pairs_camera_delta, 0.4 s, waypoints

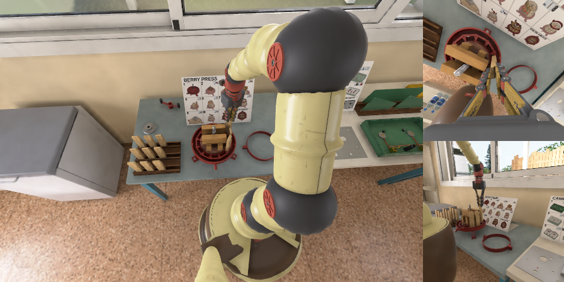R 90 -118 861, 0 47 88, 83 -49 27, 10. Base. Camera 1707, 0 -47 -88

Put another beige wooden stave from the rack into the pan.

position x=-4 y=+7 z=+7 grip=-10 | base forward=+0 left=+0 turn_left=+0.0
